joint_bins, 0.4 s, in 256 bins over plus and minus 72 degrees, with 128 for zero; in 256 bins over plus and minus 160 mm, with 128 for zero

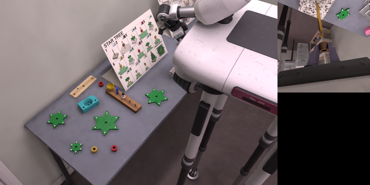R joints 109 112 -90 129 -85 113 -20, 399 -333 1052, -50 -36 -79, 59 -81 0, 25. Torso joints 685. Base. Camera -4 722 1948, 36 -53 -77, -83 -55 -1

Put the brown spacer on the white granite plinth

128 127 126 129 127 127 129 0 128 128 128 128
